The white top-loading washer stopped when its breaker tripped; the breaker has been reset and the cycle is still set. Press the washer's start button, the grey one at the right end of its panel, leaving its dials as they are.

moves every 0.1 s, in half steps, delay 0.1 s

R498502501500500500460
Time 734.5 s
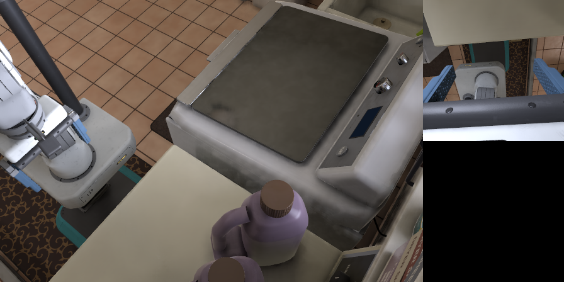C558 R418642330500600500439500420110e366631391

R507502508499500498460
R517504518498500497460
R526504527497500495460
R532502533494500494460
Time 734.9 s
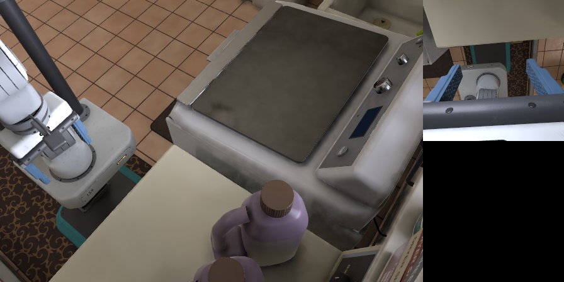C558 R421642333501600499439500421086e366630392

R538502536494500494460
R545504539495500491460
R550508541494500490460
R551510542494500490460
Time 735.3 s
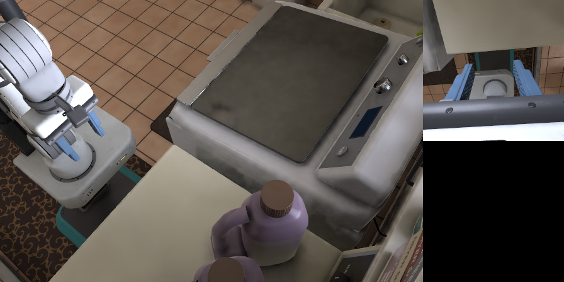C558 R432643342508599493439499421045e364630397

R556510547492500491460
R560512546492500491464
R565516546494500490500
R568516547493500488500
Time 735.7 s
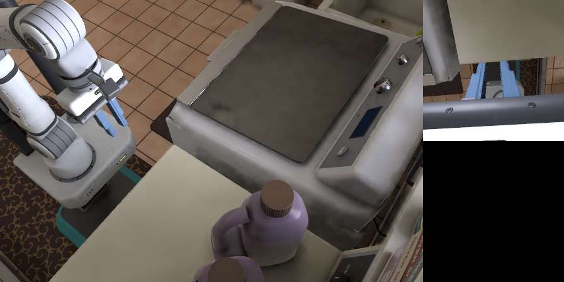C558 R443645351513598488439499421014e363630398

R571518549492500486500
R574518550490500487500
R577522547491498489500
R579526543493498488500
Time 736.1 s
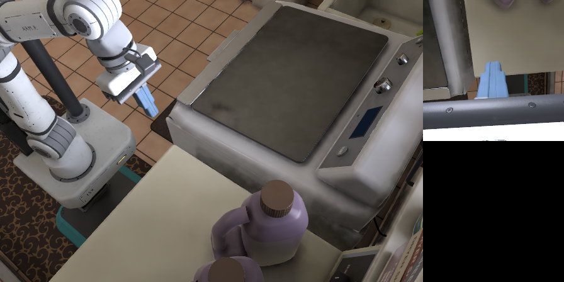C558 R461649363523595481439499421000e367630399

R580530540493500488500
R579530538490500487500
R577530535490500487500
R575532531493500488500
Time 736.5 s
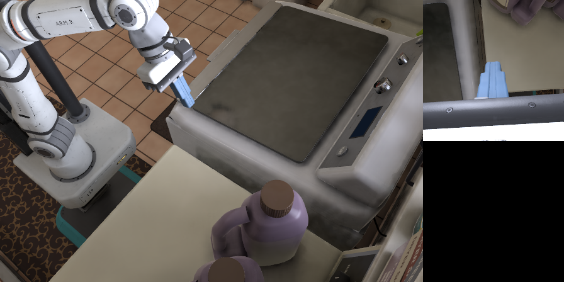C558 R479655371531592475439499421000e374631400

R574534530493500488500
R571534529491500489500
R567532526491498489500
R563532522493498488500
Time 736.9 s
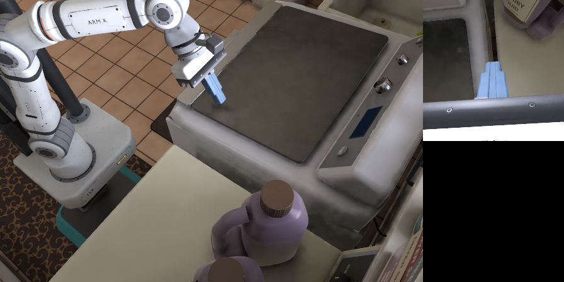C558 R495662377538587470439499421000e382633401

R558532518494500490500
R557532516495500491500
R553530514493500492500
R544528510493500492500
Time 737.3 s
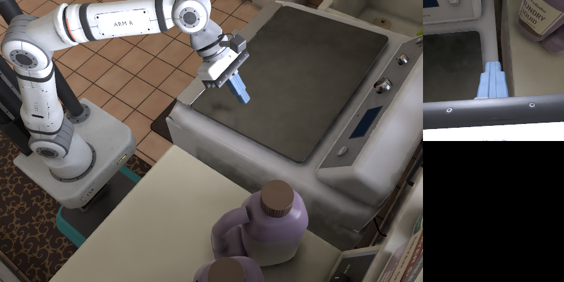C558 R508669381544583466439499421000e390635402

R536524507496500493500
R532520507496500493500
R522516506
R508508502
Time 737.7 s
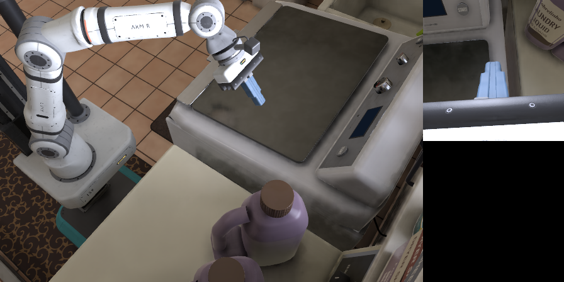C558 R515673383547580463439500421000e395637403

hold
hold
hold
hold
hold
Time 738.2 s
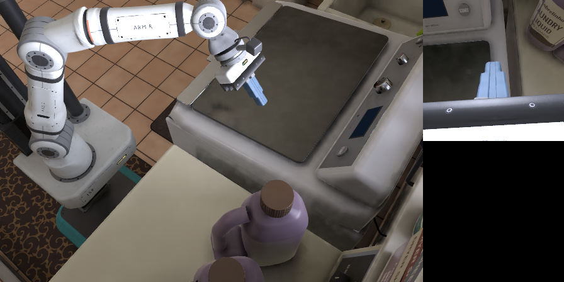C558 R516673382547580463439500421000e395637403

R496502500
hold
hold
R500502500
R508508502499500498500
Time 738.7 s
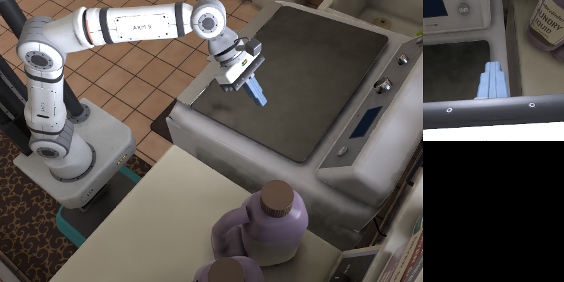C558 R515673382547580463439500421000e395637403

R518514504498500497500
R528518505497500495500
R532520505494500494500
R537526505494500494500
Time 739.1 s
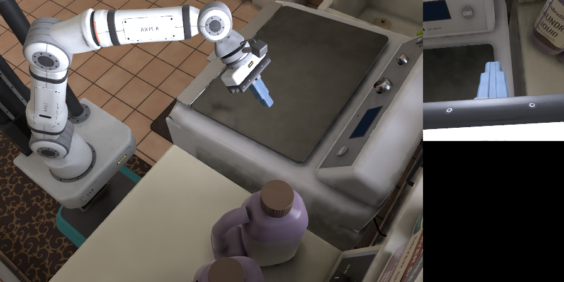C558 R520676383549578462439500421000e398638403

R541528504495500491500
R548532500495498491500
R551532497493498492500
R552536494493500492500
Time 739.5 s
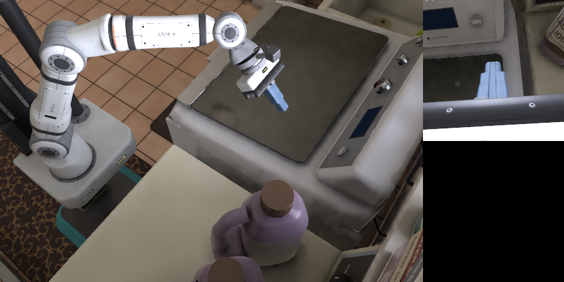C558 R530683383554574459439500420000e405642404

R552538494492500491500
R551536492494500490500
R547536490495500491500
R542534485493500492500
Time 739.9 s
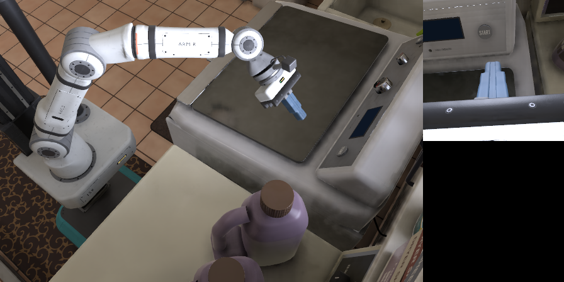C558 R542691382558568455439500421000e414648405

R540532482493500492500
R536528482495500491500
R530524481496500493500
R522520483496500493500
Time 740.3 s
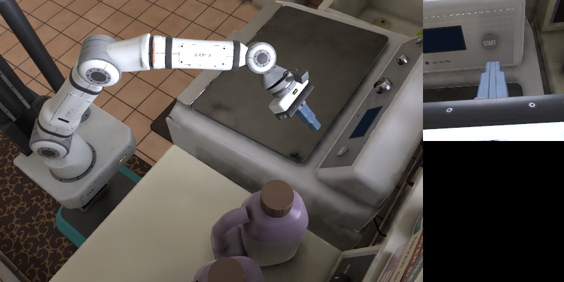C558 R551697378562563453439500421000e421653404

R515516487497500495500
R508508493
hold
R498500501
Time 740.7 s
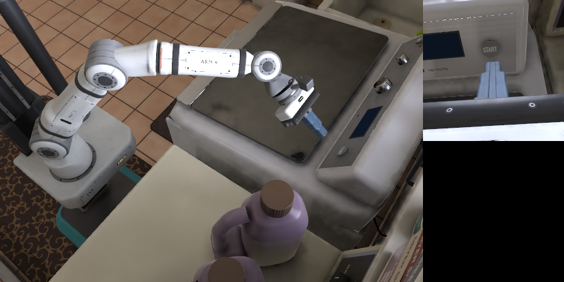C558 R554700375563561452439500421000e425656403

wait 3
R505506497
R514510492
R520516487
R523518485
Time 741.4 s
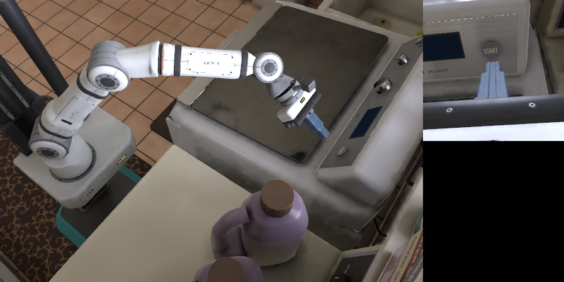C558 R556701375563561452439500421000e427658403

R523518485
R523518485
R520518487
R516516488
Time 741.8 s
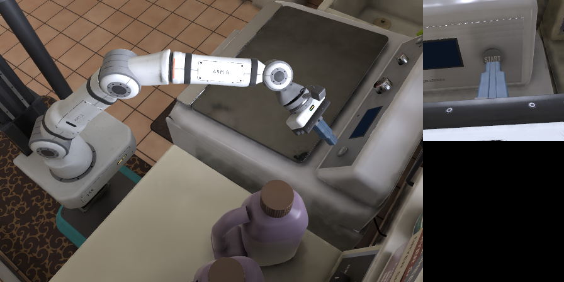C558 R562705371563561452439500421000e432664401

R511512491
R509510491
R507510492
R506510494
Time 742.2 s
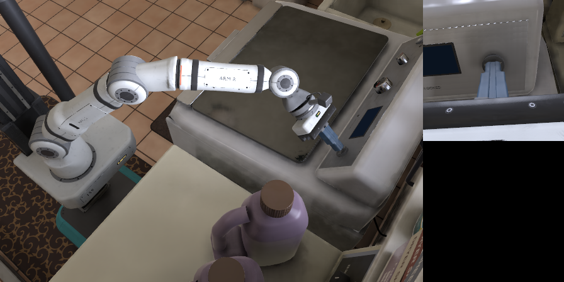C558 R565708369563561452439500421000e435668400

R505506497
R505504497
R504506495
R504508495
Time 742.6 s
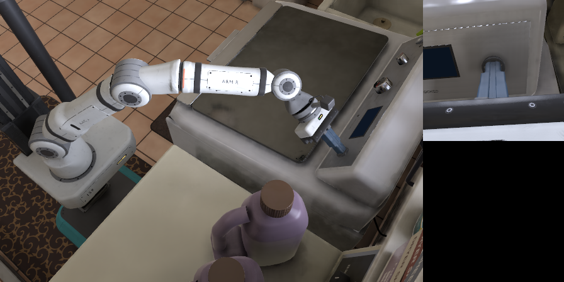C558 R567709368563561452439500421000e437670400

hold
hold
R506508494
R508510493
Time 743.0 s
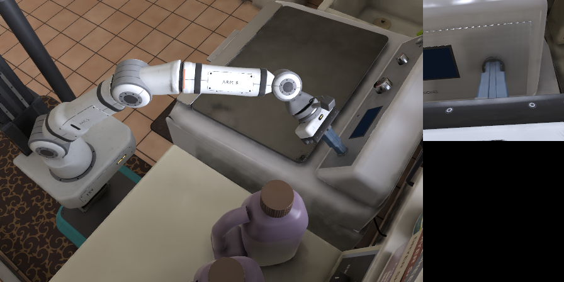C558 R567709368563561452439500421000e437670400

hold
hold
R500504500
R490496506
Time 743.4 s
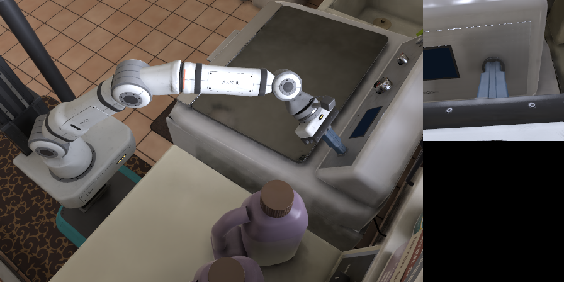C558 R567709368563561451439500421000e438671400

R479482516
R468470525500500500540
R459462530500500500540
R455460530500500500540
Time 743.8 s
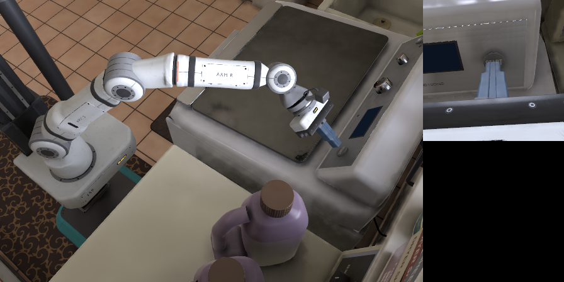C558 R562705372563561452439500421000e433665401

R454458533500500500540
R453456535500500500540
R455456534500500500540
R456458532500500500540
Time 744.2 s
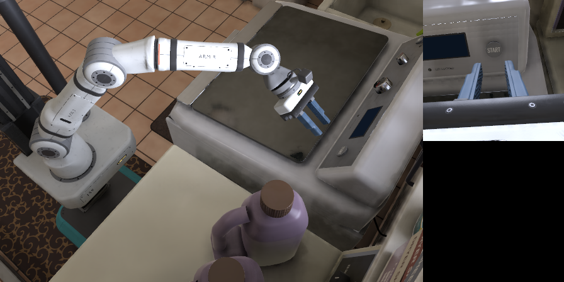C558 R552694380563560452439500421040e422653405

R459464530500500500540
R466470528500500500540
R473476522500500500540
R478484514500500500540
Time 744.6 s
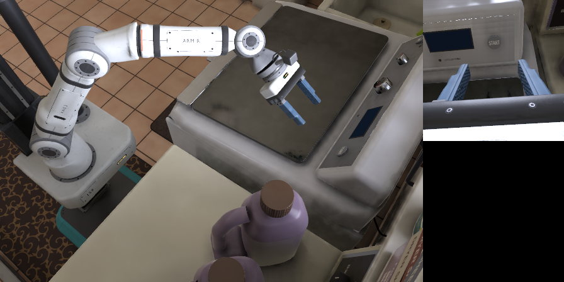C558 R545688385564560452439500421071e416649407

R486492508501500502534
hold
hold
hold
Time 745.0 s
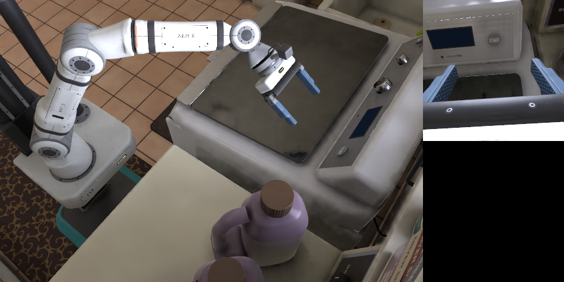C558 R543686387563561452439500420110e413647407

hold
hold
hold
hold
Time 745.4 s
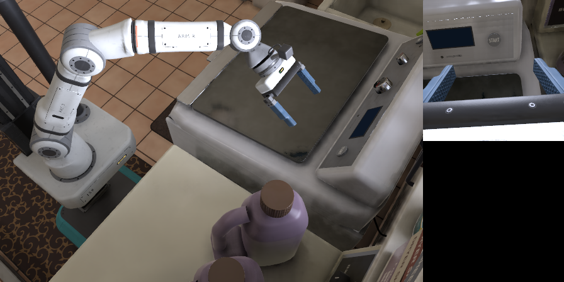C558 R543686387563561452439500421110e413647407

hold
hold
hold
hold
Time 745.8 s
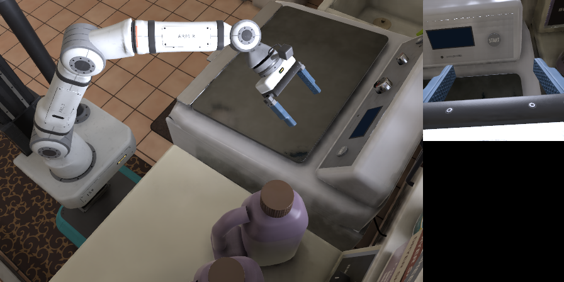C558 R543686387563561452439500421110e413647407

hold
hold
hold
hold
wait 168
done
